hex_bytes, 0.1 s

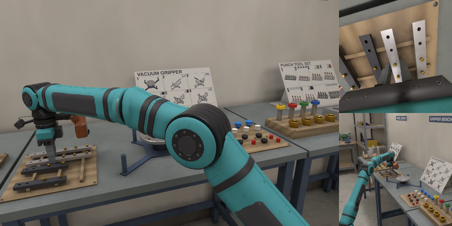R -421 388 725, 0 100 0, -30 0 95, 23. Camera 412, -1 30 95, 100 2 0

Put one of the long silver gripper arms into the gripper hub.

8017FF7B0800800800FEA
